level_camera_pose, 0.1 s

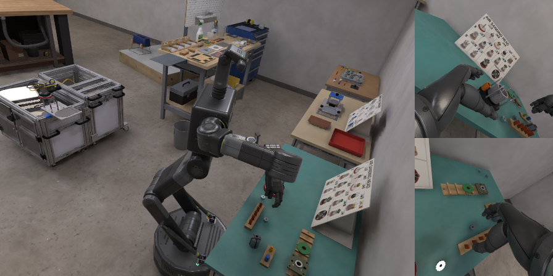R 435 890 872, 0 100 1, 19 1 -98, 74, tips 15 2 124, 24 91 125, 6 91 126, -10 40 66, -21 39 59. L 510 936 1159, -2 9 -100, -100 0 2, 96, tips 15 12 123, 21 -106 124, 4 -106 125, -13 -107 122, -28 -104 102. Base. Camera 1840, 8 56 82, 99 -14 0
R609723468500600501519501402074t500500500i500500500m500500500r500500500l500500500 L627734540498509400400500502096t500500500i500500500m500500500r500500500l500500500 B500500500

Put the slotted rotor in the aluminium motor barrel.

R602725452500600500502500400074i500499500
